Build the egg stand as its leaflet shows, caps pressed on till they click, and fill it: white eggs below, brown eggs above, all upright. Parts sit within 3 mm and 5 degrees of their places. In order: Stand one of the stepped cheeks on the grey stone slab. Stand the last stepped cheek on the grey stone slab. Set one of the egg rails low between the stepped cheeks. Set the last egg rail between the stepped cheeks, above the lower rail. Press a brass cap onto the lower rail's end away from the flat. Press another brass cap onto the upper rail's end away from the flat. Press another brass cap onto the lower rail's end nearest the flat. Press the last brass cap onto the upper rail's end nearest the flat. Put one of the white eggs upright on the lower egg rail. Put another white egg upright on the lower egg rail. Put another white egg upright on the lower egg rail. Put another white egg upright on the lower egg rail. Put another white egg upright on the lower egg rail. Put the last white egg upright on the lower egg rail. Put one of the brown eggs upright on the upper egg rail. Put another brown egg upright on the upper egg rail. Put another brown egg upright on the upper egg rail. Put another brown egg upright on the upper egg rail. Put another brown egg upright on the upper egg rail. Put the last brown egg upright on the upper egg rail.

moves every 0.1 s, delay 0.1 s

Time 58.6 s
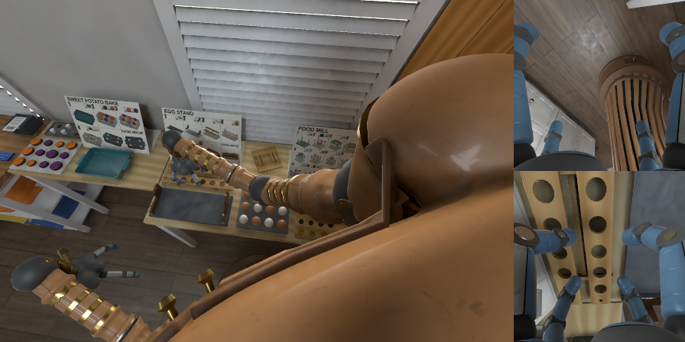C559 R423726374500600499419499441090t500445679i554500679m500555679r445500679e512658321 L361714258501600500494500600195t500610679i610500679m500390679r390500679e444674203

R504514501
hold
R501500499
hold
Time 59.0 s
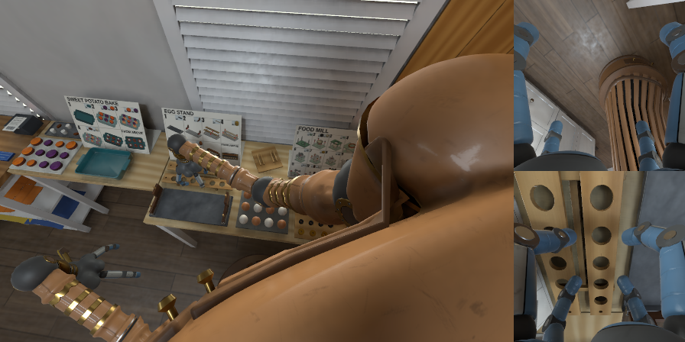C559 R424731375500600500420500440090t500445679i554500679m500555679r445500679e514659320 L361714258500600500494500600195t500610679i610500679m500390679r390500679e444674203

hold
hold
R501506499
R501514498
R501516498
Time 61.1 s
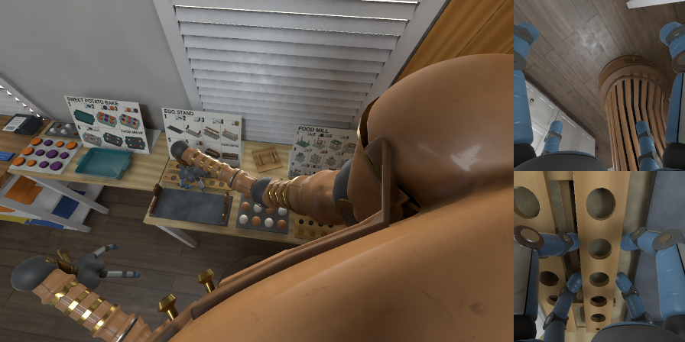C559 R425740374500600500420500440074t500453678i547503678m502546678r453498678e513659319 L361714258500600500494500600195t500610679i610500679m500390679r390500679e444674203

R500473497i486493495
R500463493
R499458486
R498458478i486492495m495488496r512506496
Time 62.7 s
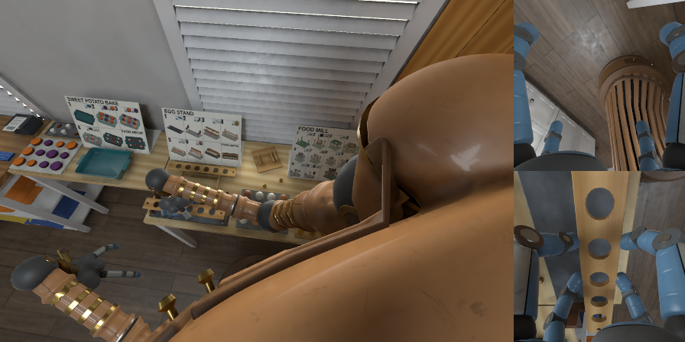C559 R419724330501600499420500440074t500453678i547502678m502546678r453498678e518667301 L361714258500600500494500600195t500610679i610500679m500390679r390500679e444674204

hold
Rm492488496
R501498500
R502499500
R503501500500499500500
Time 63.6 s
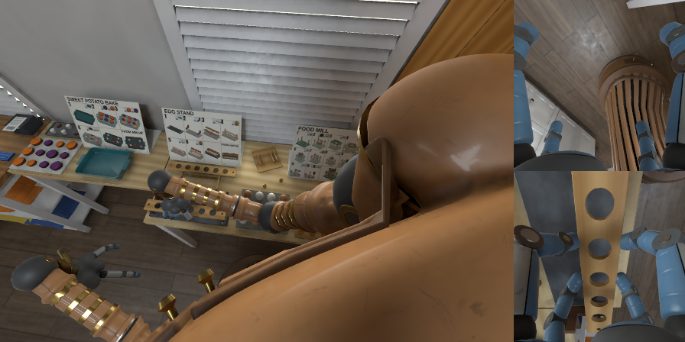C559 R420726329500600499421500439074t500453678i547502678m502546678r453498678e519668300 L361714258500600500494500600195t500610679i610500679m500390679r390500679e444674204

R502507500
hold
hold
hold
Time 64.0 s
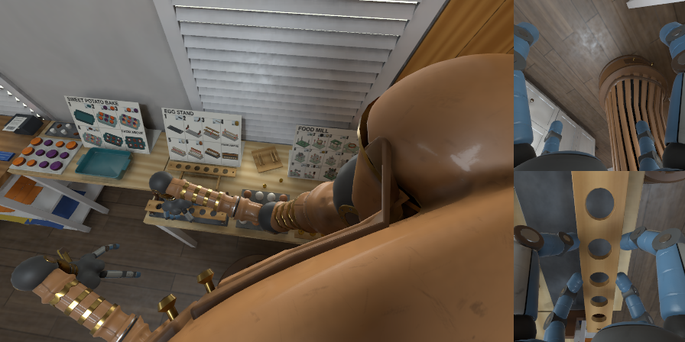C559 R420728329500600499421500439074t500453678i547502678m502546678r453498678e519668300 L361714258500600500494500600195t500610679i610500679m500390679r390500679e444674204

R501502500
R501506500
R501507500
R501506500
R501504500
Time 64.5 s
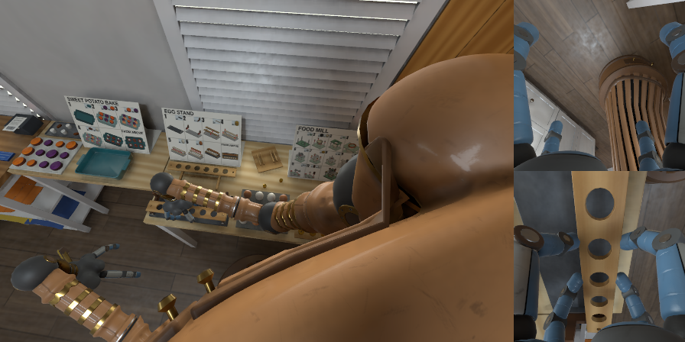C559 R420731329500600499421500439074t500453678i547502678m502546678r453499678e519668300 L361714258500600500494500600195t500610679i610500679m500390679r390500679e444674204

hold
hold
Rt500507498i490493497m493491497r509504497
Rt500502499i496497499m497497499r503502499
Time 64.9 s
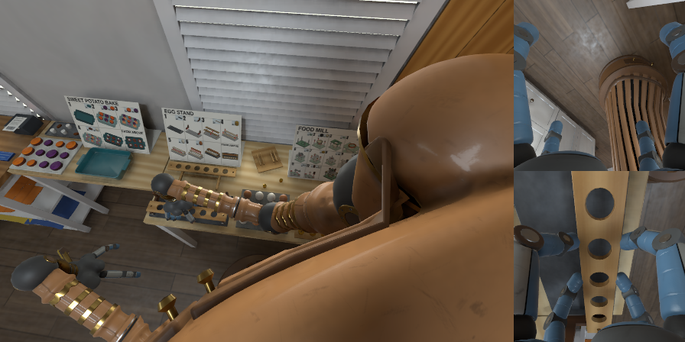C559 R420732330500600499421500439074t500453678i547502678m502546678r453498678e519668300 L361714258500600500494500600195t500610679i610500679m500390679r390500679e444674204

Rt500499500i501500500m500501500r499500500
Rt500499500i501500500m500501500
Rt500498500i502499500m499502500r498501500
Rt500498500i502499500m499502500r497501500
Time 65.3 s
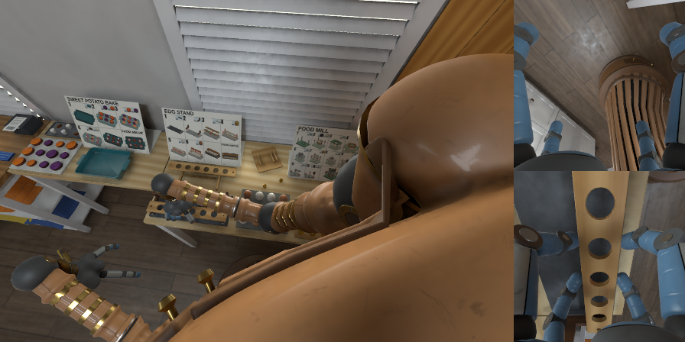C559 R420732330500600499421500439077t500451678i549503678m503548678r452498678e519668300 L361714258500600500494500600195t500610679i610500679m500390679r390500679e444674204

Rt500495500i505499500m498506500r495501500
Rt500495500i506498500m498507500r495502500
Rt500497500i504498500m498505500
Rr498501500
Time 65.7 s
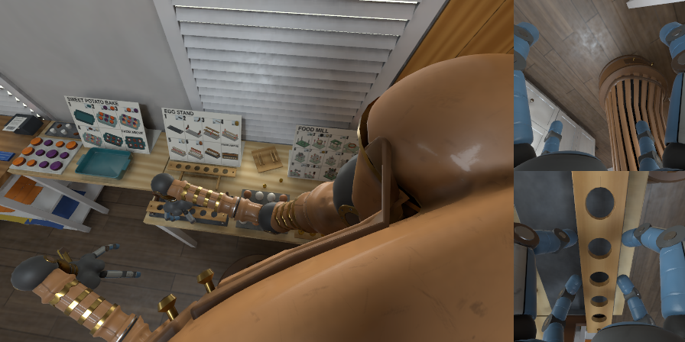C559 R420732330500600499421500439089t500445678i554501679m501554678r447499678e519668300 L361714258500600500494500600195t500610679i610500679m500390679r390500679e444674204

Rr499500500
Rr499500501
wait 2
R501489501
R502479505
R503476518
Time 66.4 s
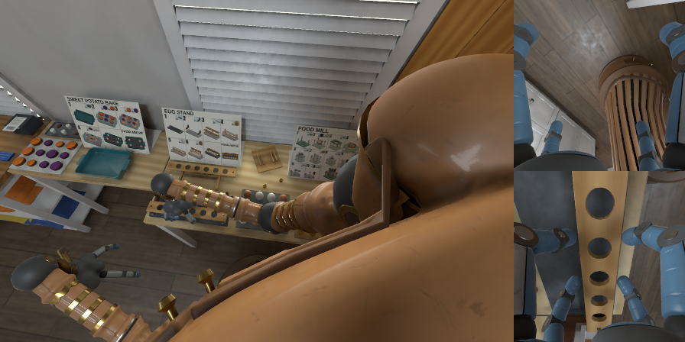C559 R420730330500600499421500439090t500445678i555500679m500555678r445500679e519668300 L361714258500600500494500600195t500610679i610500679m500390679r390500679e444674204

R505478531t500500501
R505486541
R506496545
R506502548
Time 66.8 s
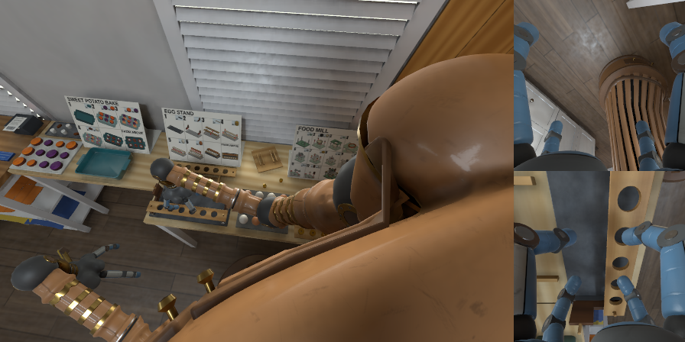C559 R421722342500600499421500439090t500445679i555500679m500555678r445500679e517666305 L361714258500600500494500600195t500610679i610500679m500390679r390500679e444674204

R506505548
R506505548
R506505547
R507506547
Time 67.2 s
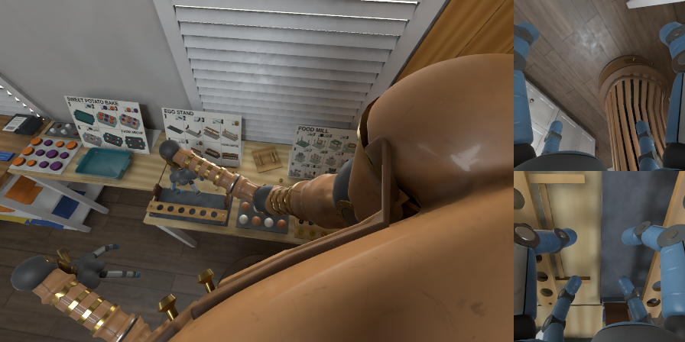C559 R424724363501600499421500439090t500445679i555500679m500555678r445500679e515662315 L361714258500600500494500600195t500610679i610500679m500390679r390500679e444674203

R507507547
R507508546
R506508541
R505508530
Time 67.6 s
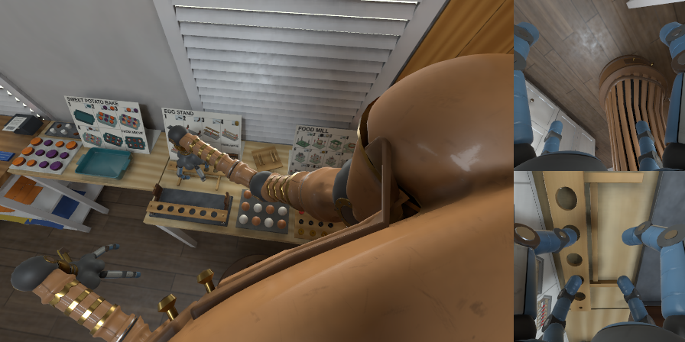C559 R426727384501600498421500439090t500445679i555500679m500555678r445500679e511656325 L361714258500600500494500600195t500610679i610500679m500390679r390500679e444674203

R503507519
R502504509
hold
hold
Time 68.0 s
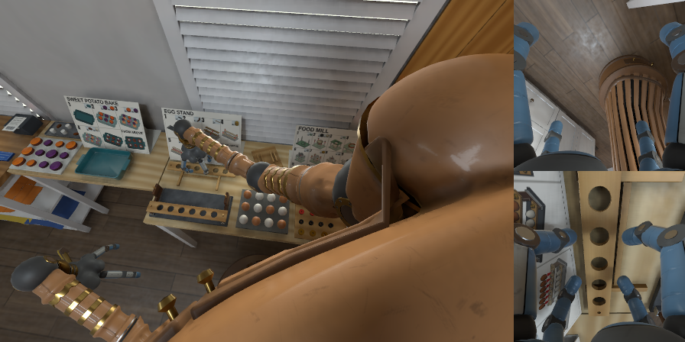C559 R427731394501600499421500439090t500445679i555500679m500555678r445500679e509652331 L361714258500600500494500600195t500610679i610500679m500390679r390500679e444674203

hold
hold
hold
R501507499
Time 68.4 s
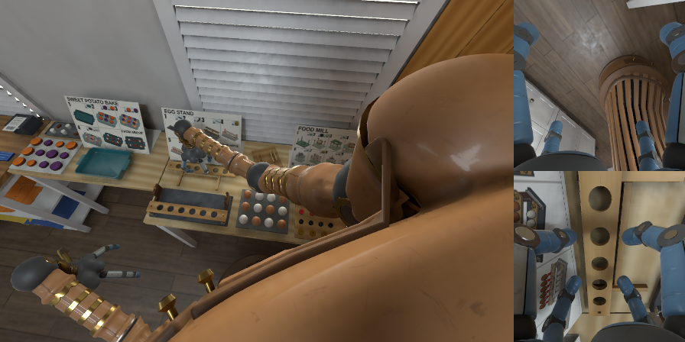C559 R427731394500600499420500439090t500445679i555500679m500555678r445500679e509652330 L361714258500600500494500600195t500610679i610500679m500390679r390500679e444674203

R501514498
R501516498
R501515499501501501500
R501513499
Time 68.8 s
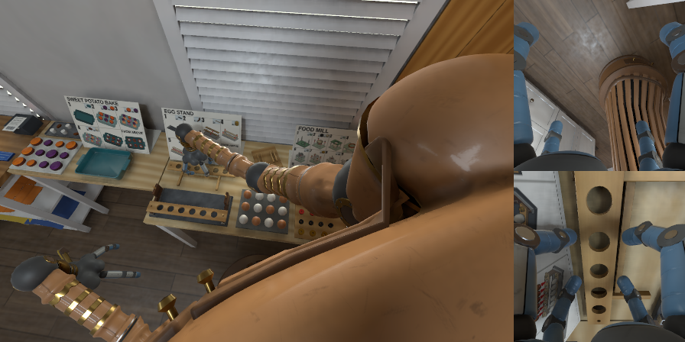C559 R427737394500600499420500439090t500445679i555500679m500555678r445500679e509652330 L361714258500600500494500600195t500610679i610500679m500390679r390500679e444674203

R501510499
R501504500
hold
hold
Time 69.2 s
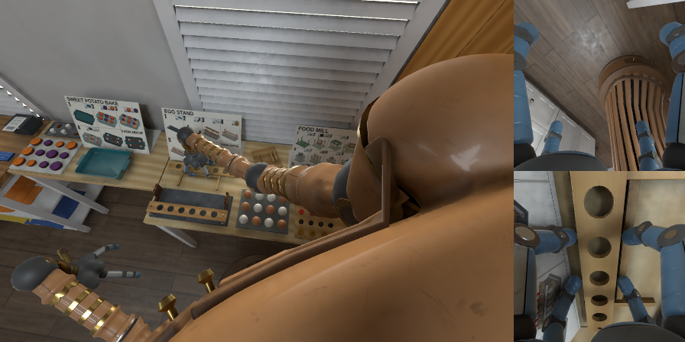C559 R427741394500600500420500440090t500445679i555500679m500555678r445500679e508652330 L361714258500600500494500600195t500610679i610500679m500390679r390500679e444674203

Rt500504500i498500501m500498501r503500500
Rt500509500i492500501m500493501r509500500
Rt500513500i488500500m500489500r512500500
Rt500502500i487500500m500487500r512500500
R501498499t500503499i496499499m499497499r502501499
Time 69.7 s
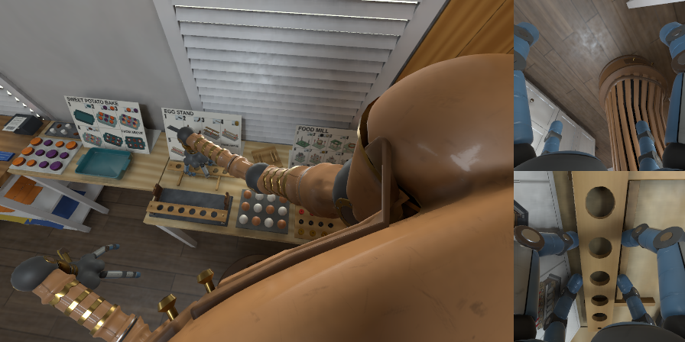C559 R427741394500600500420500440079t500452680i550501680m501550679r451499679e508652330 L361714258500600500494500600195t500610679i610500679m500390679r390500679e444674203

R501488498t500507497i491497496m498492497r506502497
R500476496t500513496i487497494m497488495r512503495
R499465487t500513496i485496495m497486495r514503495
R498461475i486495495
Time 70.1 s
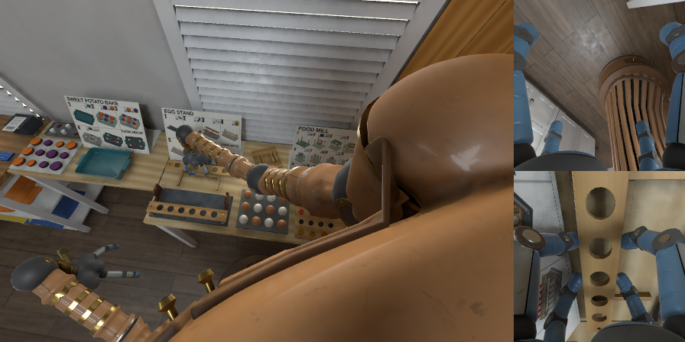C559 R427735393500600500420500440075t500453679i547503679m502548679r453498679e510653329 L361714258501600500494500600195t500610679i610500679m500390679r390500679e445674203

R497464463t500511496i486493496r513504496
R496470456m496488496
R496477451
R496482449i486491495m495488496r512505496
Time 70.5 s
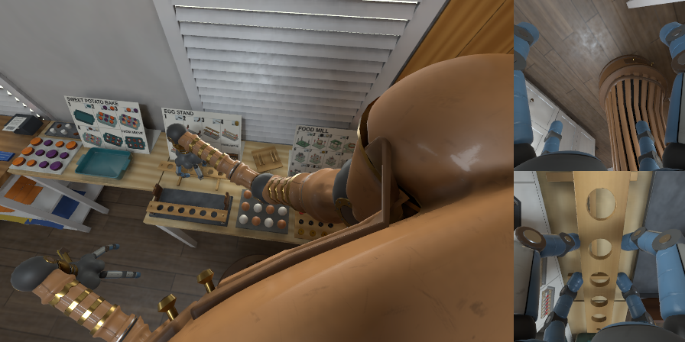C559 R425720378499600501420500440073t500454679i547503679m502547678r454498678e514659321 L361714258501600500494500600195t500610679i610500679m500390679r390500679e444674203

R496486449
R497489452
R498497463i486490495m494488496r512506496
R499505476
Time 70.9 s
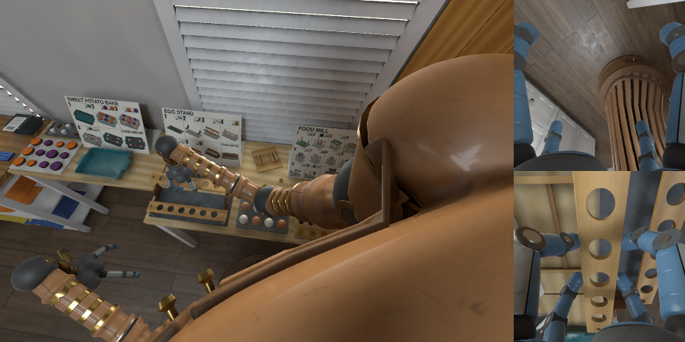C559 R423713357499600501420500440073t500454679i547503678m502547678r454498678e516663312 L361714258501600500494500600195t500610679i610500679m500390679r390500679e444674203

R500505488
hold
R501499500499500500500i486489495m493488496r512507496
hold
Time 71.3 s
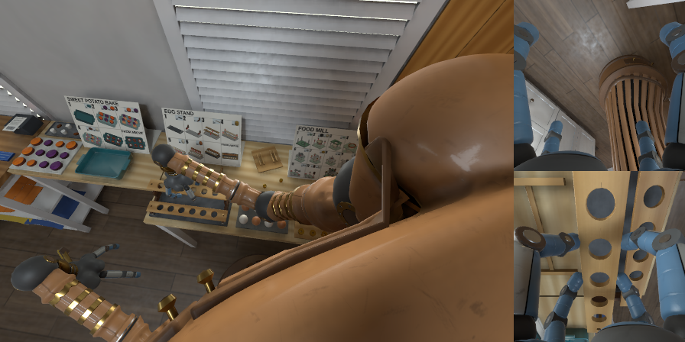C559 R423715350500600500420500440073t500454679i547503678m502547678r454498678e516665309 L361714258500600500494500600195t500610679i610500679m500390679r390500679e444674204

hold
R503500500500499500500
R503501500m492488496r512508496
R503501500500499500500
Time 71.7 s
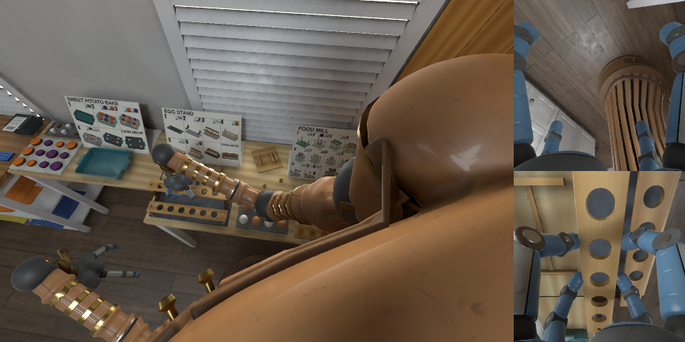C559 R423715350500600500420500440073t500454679i547502678m502547678r454498678e516665309 L361714258500600500494500600195t500610679i610500679m500390679r390500679e444674203

R502500500
R501504499
R501508499
R501506499m491488496r512509496
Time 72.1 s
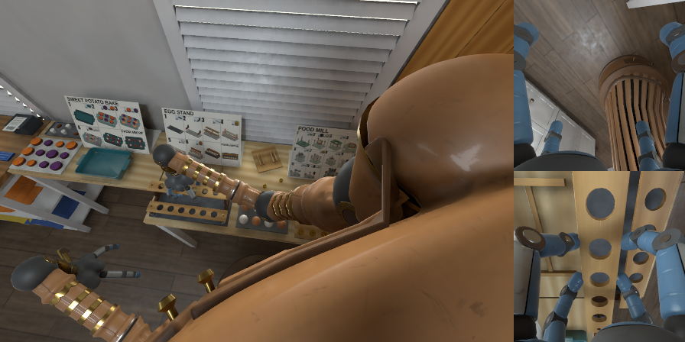C559 R423717350500600499421500439074t500454679i547502678m502547678r454498678e517665309 L361714258500600500494500600195t500610679i610500679m500390679r390500679e444674203

hold
hold
R501502500
R501506500
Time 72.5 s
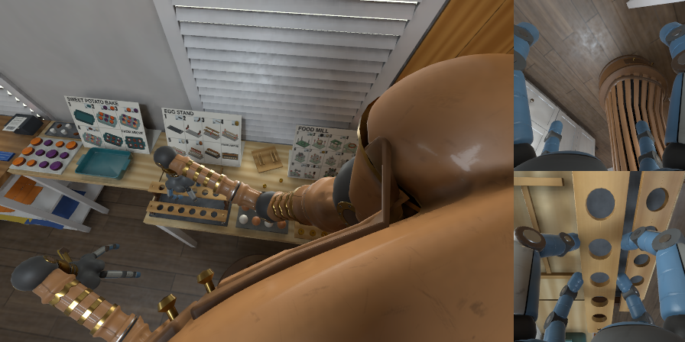C559 R423719350500600500421500439074t500454679i547502678m502547678r454498678e517665309 L361714258500600500494500600195t500610679i610500679m500390679r390500679e444674203

R501507500
R501506500
hold
R502501500
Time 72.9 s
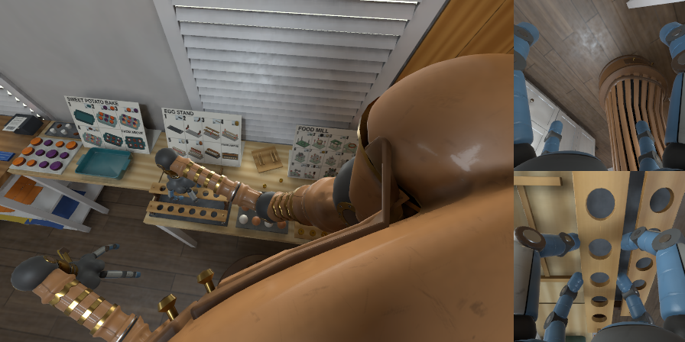C559 R423722350500600499421500439074t500454679i547502679m502547678r454498678e517665308 L361714258500600500494500600195t500610679i610500679m500390679r390500679e444674203

R502500500
hold
Rt500508497i490493497m493491497r510507497
Rt500503499i496497499m497497499r503502499
Rt500499500i501500500m500501500r499500500
Rt500499500m500501500r499500500
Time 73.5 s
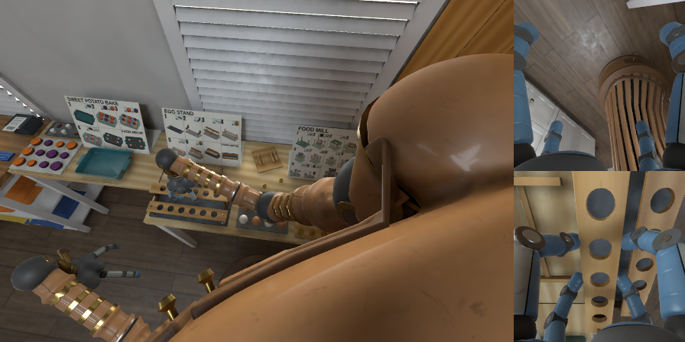C559 R423722350500600500421500439074t500453679i548503679m502548678r454498678e517665308 L361714258500600500494500600195t500610679i610500679m500390679r390500679e444674204

Rt500498500i502499500m499502500r498501500
Rt500498500i502499500m499502500r497501500
Rt500494500i506498500m499506500r494501500
Rt500493500i507497500m498506500r493501500
Rt500495500i504498500m498504500
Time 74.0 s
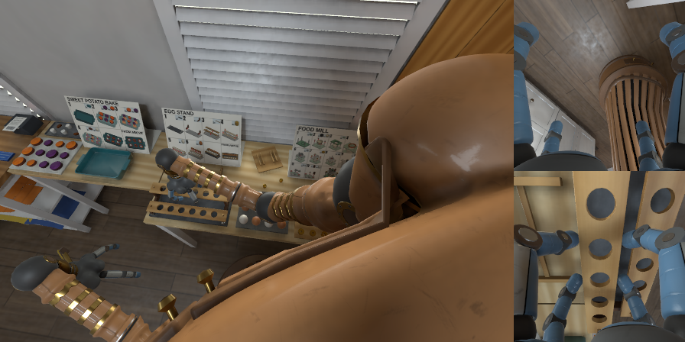C559 R423722350500600500421500439085t500448679i553502679m502553678r449499678e517665308 L361714258500600500494500600195t500610679i610500679m500390679r390500679e444674204

Rt500499500i501499500r498501500
R501497500
R501488499
R501480499
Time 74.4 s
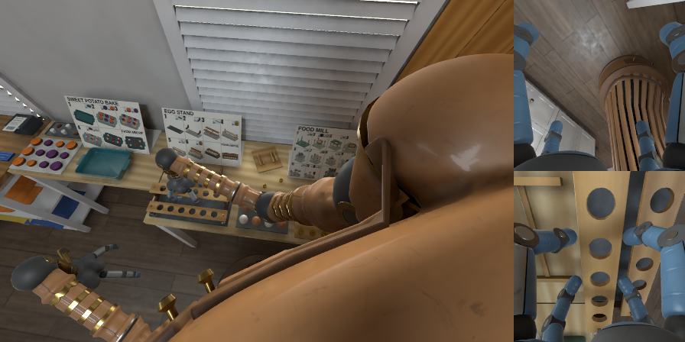C559 R423721350500600499421500439090t500445679i555501679m500555679r445499678e517665308 L361714258500600500494500600195t500610679i610500679m500390679r390500679e444674203

R501485500
hold
hold
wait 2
R510492502501500501500t500506500i494499500m500495500r504500500
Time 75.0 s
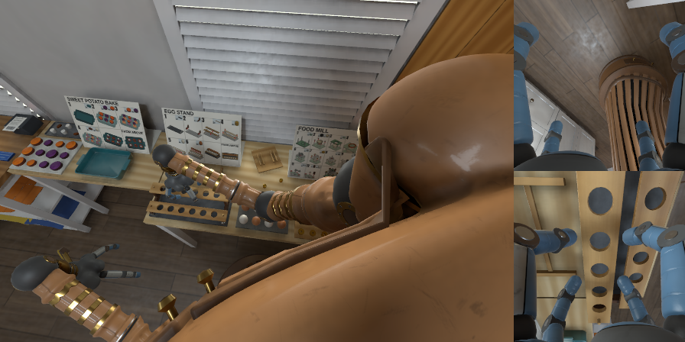C559 R423716350500600500421500439090t500445679i555501679m500555679r445500678e516665309 L361714258500600500494500600195t500610679i610500679m500390679r390500679e444674203

R521486504501501501500t500511500i489499500m500489500r510500500
R535488507500506500500t500512500i488499500m500489500r511500500
R546493509500513500500t500512500i488500500m500489500r511500500
R551497509500522500500t500512500i488500500m500489500r511500500
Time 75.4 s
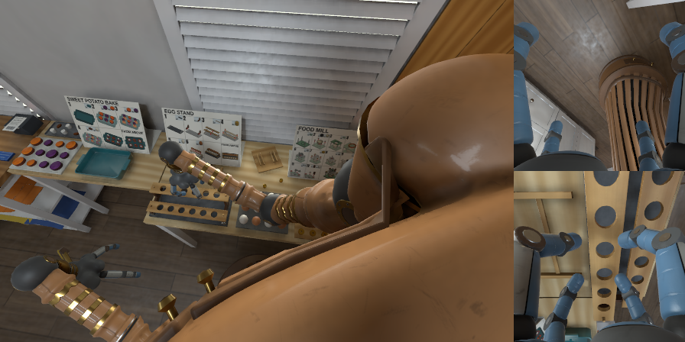C559 R431712352499600500419500442072t500455679i546500679m500547679r453500678e522667306 L361714258501600500494500600195t500610679i610500679m500390679r390500679e444674204

R551500508500530500500t500512500i488500500m500489500r511500500
R552503509500533499500t500511500i487500500m500488500r511500500
R552505510500534499500t500505500i494500500m500489500r511500500
R551505510499534499500t500504500i494500500m500495500r504500500
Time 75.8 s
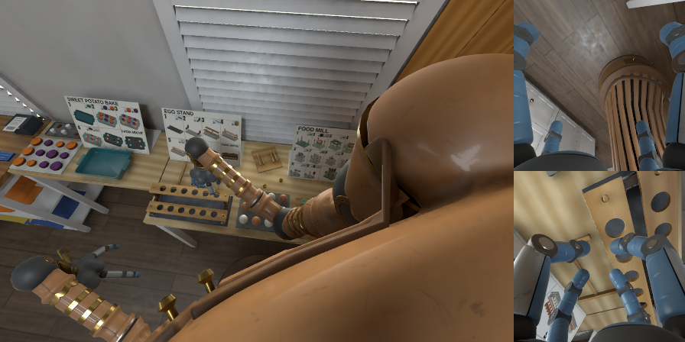C559 R453712356498600501402499479044t500470679i532500679m500534679r466500679e532672294 L361714258501600500494500600195t500610679i610500679m500390679r390500679e444674204

R551505509499535499500m500496500r505500500
R551505509500535499500t500504499i495500498m500496499r503500499
R551506509500534499500t500501500i498500499m500498500r502500500
R551509510500533499500r501500500
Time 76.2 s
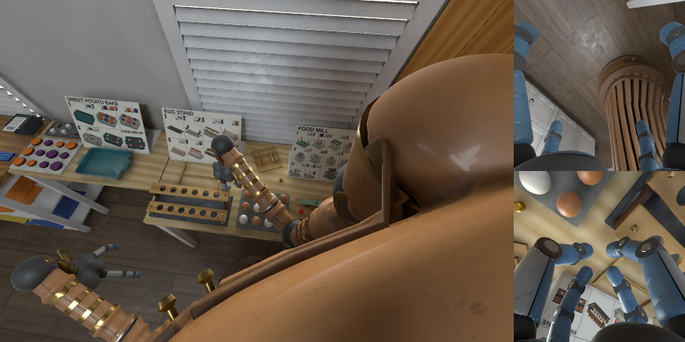C559 R475714360499600501405499532033t500475679i526500679m500527679r473500679e540674283 L361714258501600500494500600195t500610679i610500679m500390679r390500679e444674204

R550511511500533499500t500499500
R550514510499531499500
R550517509499527499500
R546521509500518499500
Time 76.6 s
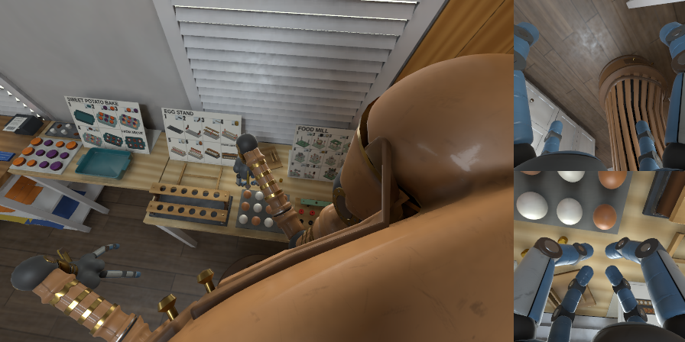C559 R497719365499600500432500574032t500474679i525500678m500526679r474500679e545674276 L361714258500600500494500600195t500610679i610500679m500390679r390500679e444674204

R539525507500509499500
R526525504
R513522501
R505512500501500500500
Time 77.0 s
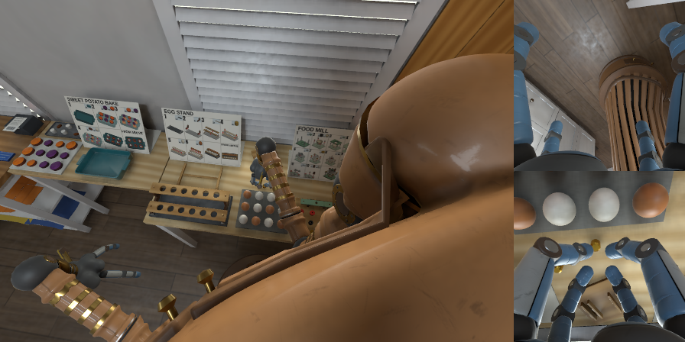C559 R514730368500600499447501585032t500474679i525500678m500526679r474500679e546674271 L360714258500600500494500600195t500610679i610500679m500390679r390500679e444674204

R501503499
hold
hold
hold
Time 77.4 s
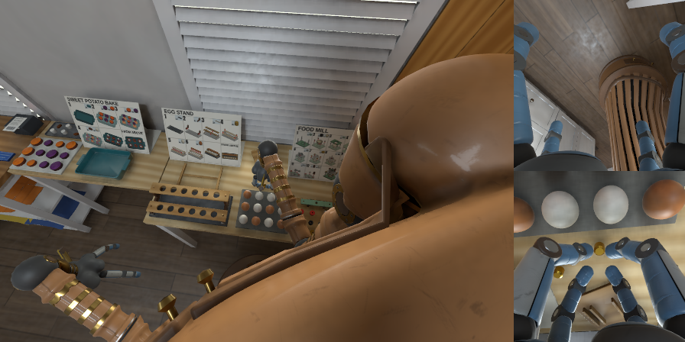C559 R515733368500600500447500585032t500474679i525500678m500526679r474500679e547674270 L361714258500600500494500600195t500610679i610500679m500390679r390500679e444674204

hold
hold
R500500499
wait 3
R500510500
R500519500
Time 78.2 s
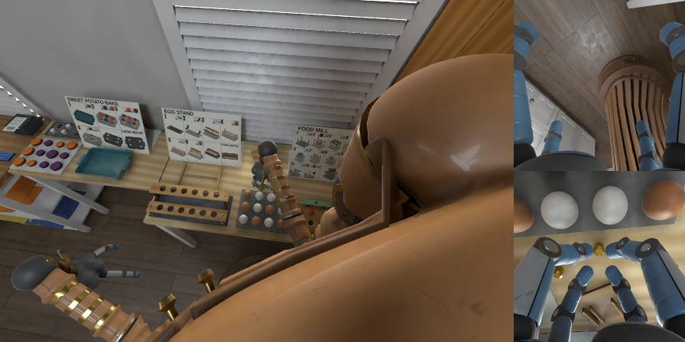C559 R515734368500600500447500585032t500474679i525500678m500526679r474500679e547674270 L361714258500600500494500600195t500610679i610500679m500390679r390500679e444674204

R501519500
R502515499
R501508499
R501502499
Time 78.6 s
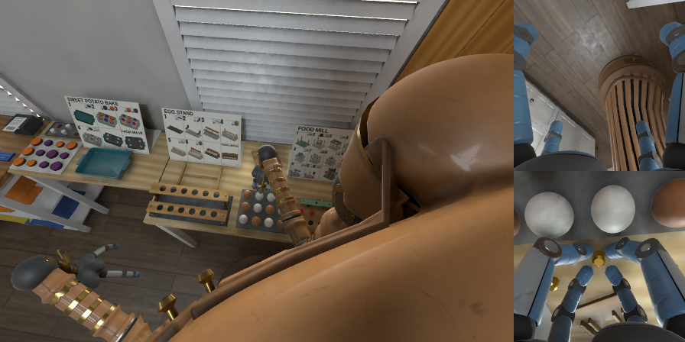C559 R515742368500600499447500585032t500474679i525500678m500526679r474500679e547674270 L361714258500600500494500600195t500610679i610500679m500390679r390500679e444674204

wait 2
Rt500502500i498500500m500497500r502500500
Rt500504500i496500500m500495500r504500500
Rt500504500m500495500r504500500
Rt500504500i496500500m500494500r505500500
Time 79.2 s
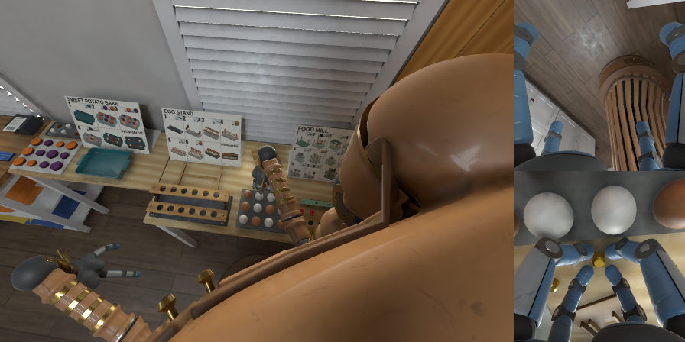C559 R515742368500600500447500585028t500476679i524500678m500524679r475500679e547674269 L361714258500600500494500600195t500610679i610500679m500390679r390500679e444674204

Rt500504500i496500500m500494499r505500500
Rt500504500i496500500m500494499r505500500
Rt500505500i496500500m500495500r505500500
Rt500499500i495500500m499500500r505500500
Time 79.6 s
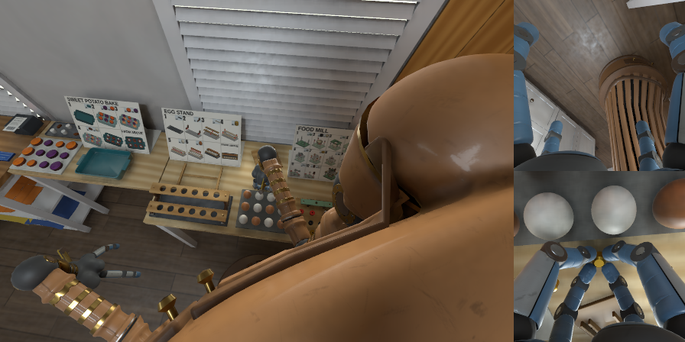C559 R515742368500600500447500585017t500481679i519500679m500518679r481500679e547674269 L360714258500600500494500600195t500610679i610500679m500390679r390500679e444674204

R500498499t500502499i498500499m500497498r503500498
R499489499t500506497i493500496m500491495r508500495
R496477499t500510495i488500492m500485492r513501492
R485467497t500511494i486500491m500484491r515500491
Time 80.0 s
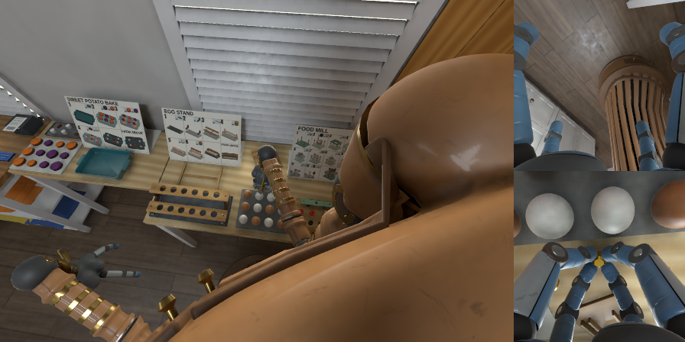C559 R514740368500600500447500585016t500482679i518500679m500517679r482500679e547674269 L360714258500600500494500600195t500610679i610500679m500390679r390500679e444674204

R472463493i486500492r514500492
R459465489500500500500i487500493
R450469487
R445475486500499500500
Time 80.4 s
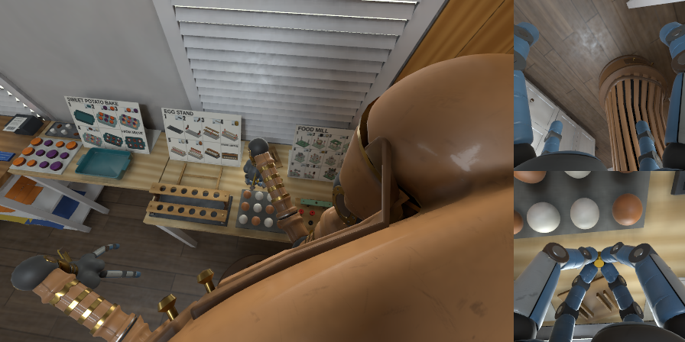C559 R503725366500600501447499585014t500483679i517500678m500516679r483500678e546674273 L360714258500600500494500600195t500610679i610500679m500390679r390500679e444674204

R442480486
R441484485500498501500
R441488485
R441491486499499501500
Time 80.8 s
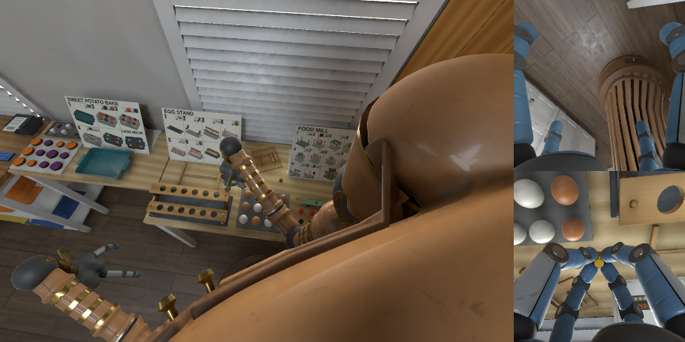C559 R477715360500600501446499584014t500483679i517500678m500516679r483500678e541674282 L361714258500600500494500600195t500610679i610500679m500390679r390500679e444674204

R441493486499498501500
R441494485e478493531
R440495483e476491532
R441496484499499501500
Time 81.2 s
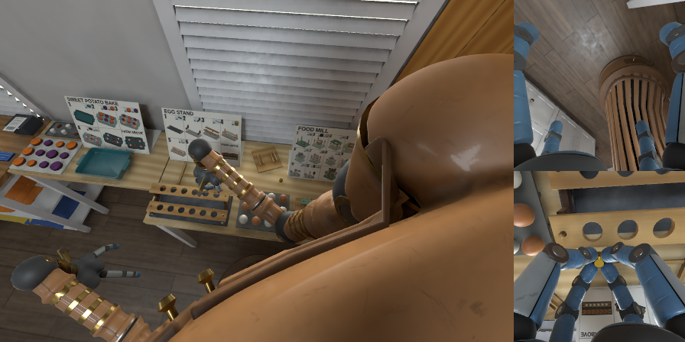C559 R451712354500600501444499583014t500483679i517500678m500516679r483500678e532672295 L361714258500600500494500600195t500610679i610500679m500390679r390500679e444674204

R441496484499498501500
R441496485500498502500
R441497485500498502500
R440498485499498502500
